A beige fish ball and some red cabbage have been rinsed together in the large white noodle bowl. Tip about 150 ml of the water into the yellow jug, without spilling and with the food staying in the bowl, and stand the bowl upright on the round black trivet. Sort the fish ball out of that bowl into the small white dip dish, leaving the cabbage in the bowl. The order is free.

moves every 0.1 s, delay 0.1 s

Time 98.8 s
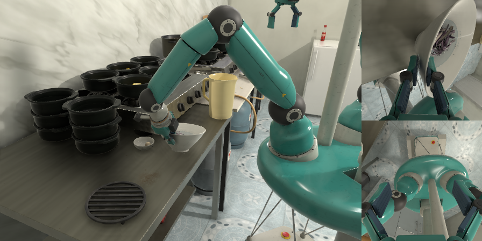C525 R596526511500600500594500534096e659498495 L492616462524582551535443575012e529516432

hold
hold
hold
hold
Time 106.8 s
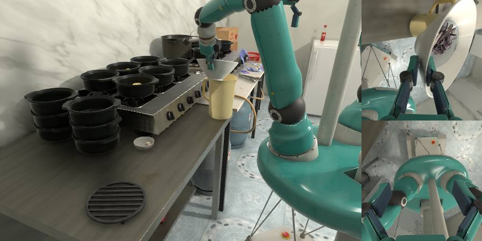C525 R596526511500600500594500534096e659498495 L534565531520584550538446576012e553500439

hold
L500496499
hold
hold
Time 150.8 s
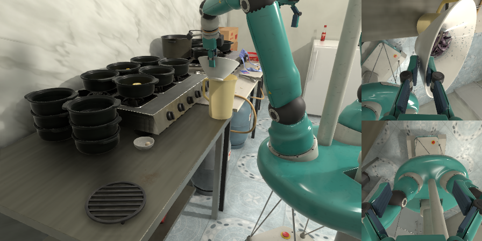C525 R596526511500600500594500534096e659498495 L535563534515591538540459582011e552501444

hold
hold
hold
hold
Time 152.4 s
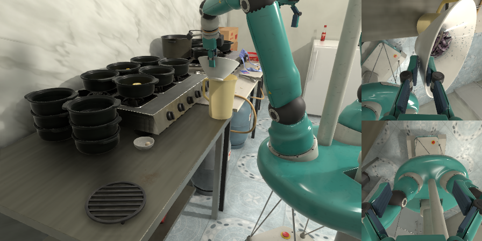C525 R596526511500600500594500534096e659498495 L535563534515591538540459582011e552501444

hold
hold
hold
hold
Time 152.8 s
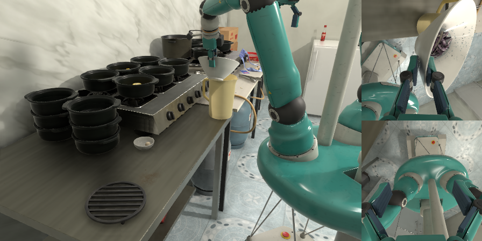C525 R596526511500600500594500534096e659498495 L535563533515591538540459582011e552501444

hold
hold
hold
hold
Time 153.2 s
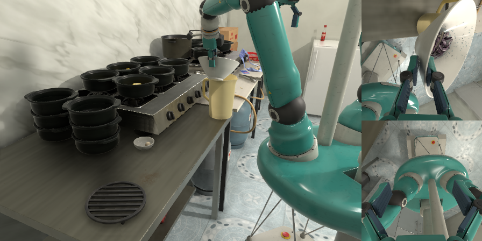C525 R596526511500600500594500534096e659498495 L535563534515591538540459582011e552501444

hold
hold
hold
hold
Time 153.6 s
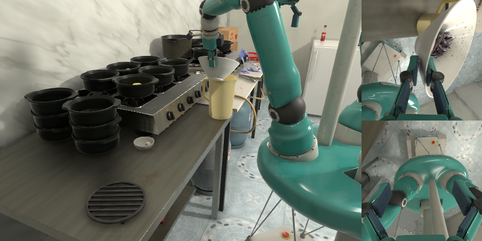C525 R596526511500600500594500534096e659498495 L535563533515591538540459582011e552501444

hold
hold
hold
hold
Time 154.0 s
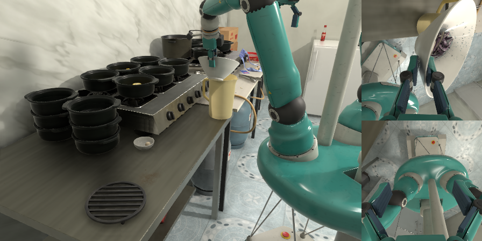C525 R596526511500600500594500534096e659498495 L535563534515591538540459582011e552501444

hold
hold
hold
hold
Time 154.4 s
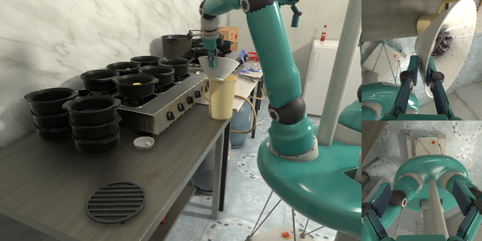C525 R596526511500600500594500534096e659498495 L535563533515591538540459582011e552501444

hold
hold
hold
hold
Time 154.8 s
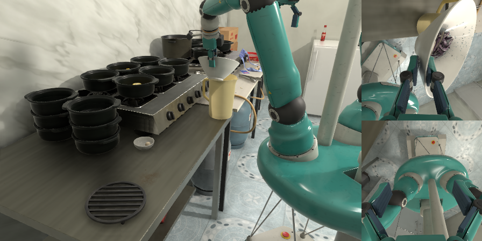C525 R596526511500600500594500534096e659498495 L535563534515591538540459582011e552501444

L500497499
L500497498502500499500
L499497496503500499500
L498497494504500499500
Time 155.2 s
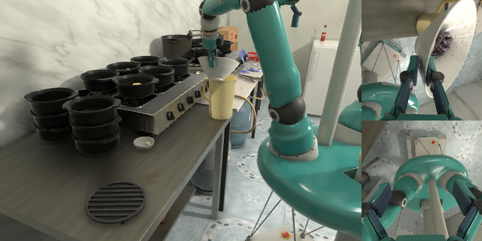C525 R596526512500600500594500534096e659498495 L535563533515591539540458581011e552501444

L497497493505500498500
L497498492505500497500
L496498490505500497500
L496498489506500498500
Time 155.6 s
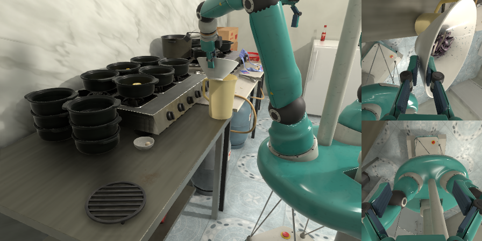C525 R596526511500600500594500534096e659498495 L534563530518588544539452579011e553500440

L495499487506500498500
L495499485506499497500
L494500483506499497500
L493500481506500498500
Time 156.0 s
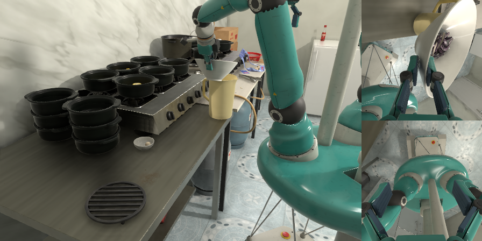C525 R596526511500600500594500534096e659498495 L531564524521583551537445575011e555500435

L492501479507499498500
L492502478507498498500
L491502476506497497500
L491503474506496497500
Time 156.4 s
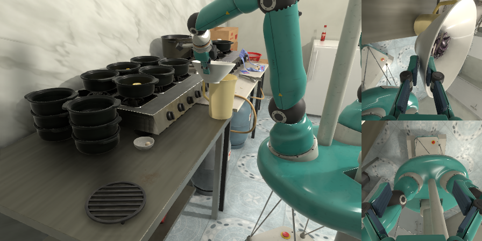C525 R596526511500600500594500534096e659498495 L527566515522578559534437570011e560499430

L490504472506496497500
L489504471505495498500
L488504471504495499500
L488505470504495499500
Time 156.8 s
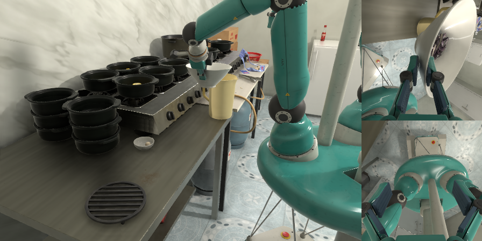C525 R596526511500600500594500534096e659498495 L522569503520572566526431567011e565498428

L487507469503494499500
L487508468502494499500
L488507467502494499500
L487506466502493499500
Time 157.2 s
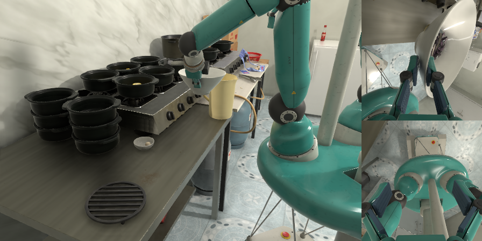C525 R596526511500600500594500534096e659498495 L516573489515570570520428567011e568497430

L487507465501492500500
L487507463501492500500
L487507464501492499500
L486507464501491499500
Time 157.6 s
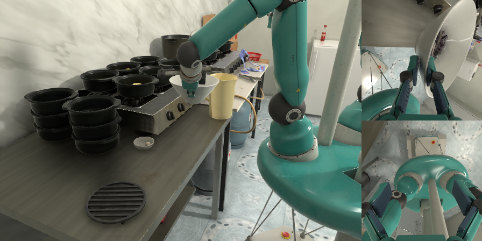C525 R596526511500600500594500534096e659498495 L509576473505569572512428568011e567497434

L485507464501491499500
L484507464502491499500
L485508464502491499500
L485509464501491499500
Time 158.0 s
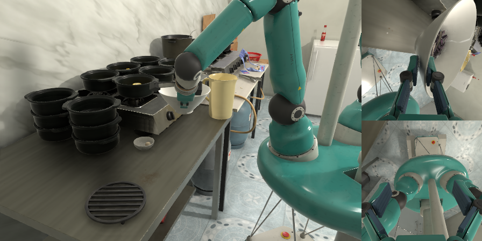C525 R596526511500600500594500534096e659498495 L502580457495568573502427568011e561498435

L485509465501491499500
L484508466501491499500
L483508467501492499500
L483510467502492500500
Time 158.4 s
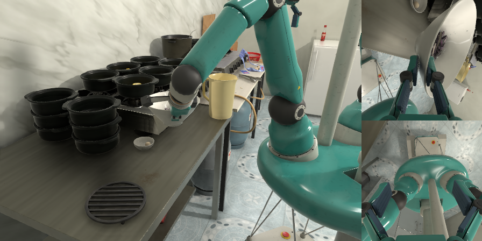C525 R596526511500600500594500534096e659498495 L495585442486569571492428568011e553501431

L483510467502492500500
L483509467501491500500
L483509468501491500500
L482510469502492500500
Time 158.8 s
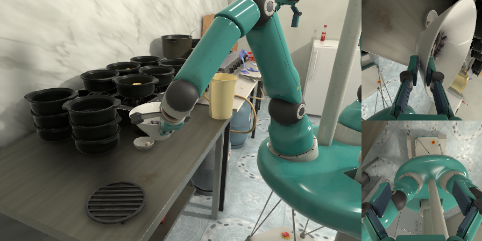C525 R596526511500600500594500534096e659498495 L487590427476569569483428567011e546506425

L482510470502492500500
L484510471501492500500
L485510473501493500500
L485510475501493501500
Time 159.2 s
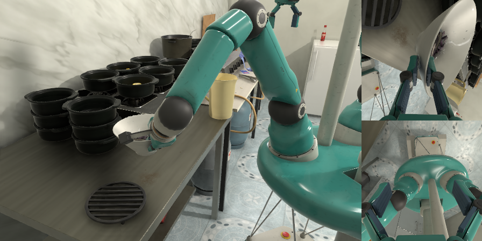C525 R596526511500600500594500534096e659498495 L479595414469569566474428564011e539512417

L485511476501493501500
L487512477501494501500
L488511480501495501500
L489510482502495501500
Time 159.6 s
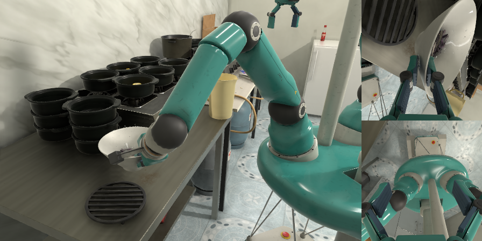C525 R596526511500600500594500534096e659498495 L472602404463569562468428561011e535518411

L490510483502496501500
L492510485501496501500
L493510487501497501500
L494511489501497501500
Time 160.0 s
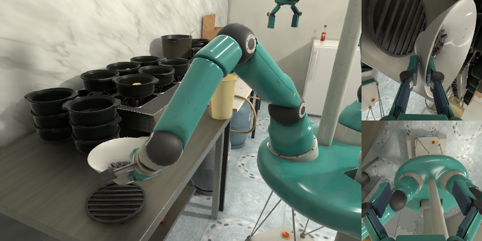C525 R596526511500600500594500534096e659498495 L468607397459569560465428559011e531524406

L494511490
L495511491501498501500
L497509493
L498507495501499501500
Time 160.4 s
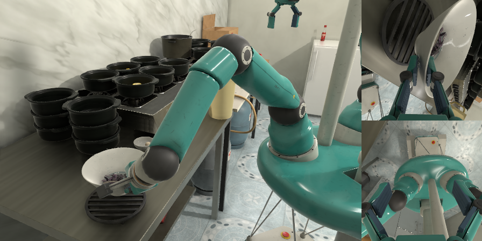C525 R596526511500600500594500534096e659498495 L465614392457569558463428558011e529530402

L498505496501499501500
L498504497502499502500
L498501498
L499499498
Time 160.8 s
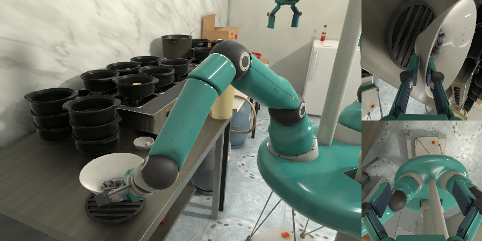C525 R596526511500600500594500534096e659498495 L464617391456568558462427557011e527533400

hold
hold
hold
L501498499
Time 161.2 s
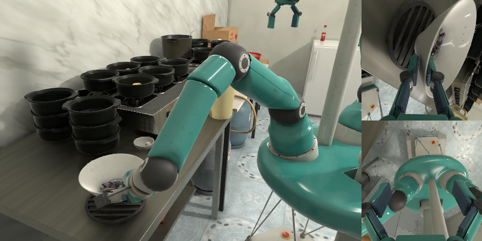C525 R596526511500600500594500534096e659498495 L464617391456569558462427557011e527533400

hold
hold
L500498500
hold
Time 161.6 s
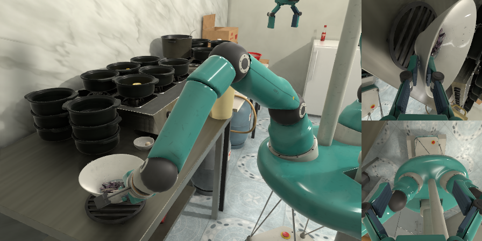C525 R596526511500600500594500534096e659498495 L464617390456569558462427557011e527534400

L500499501
L501500500
L501500500
L500500499
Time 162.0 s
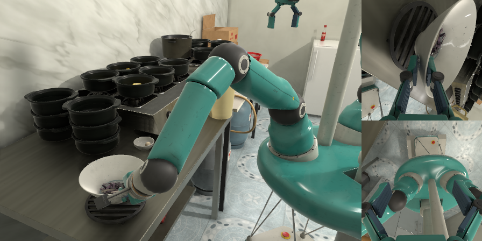C525 R596526511500600500594500534096e659498495 L464618390456569558462427557011e527534400

L500500499
L500500500
L500501500
L500501500
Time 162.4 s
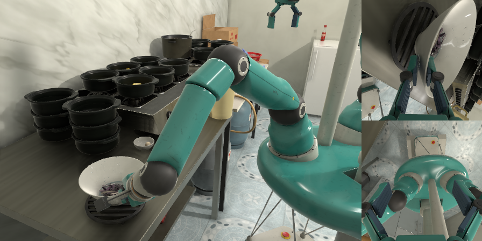C525 R596526511500600500594500534096e659498495 L463620390456569558462427557011e527535399

L500500500
L501500500
L501500500
L500500500
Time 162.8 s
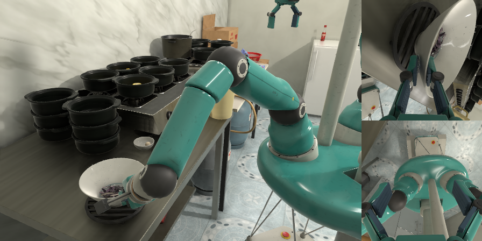C525 R596526511500600500594500534096e659498495 L463621390456569558462427557011e526536399

L500500500
L500501500
L500498500
L500497500
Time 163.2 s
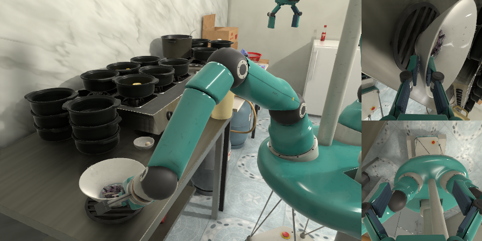C525 R596526511500600500594500534096e659498495 L463621390455568558463427557011e526537398

hold
hold
hold
hold
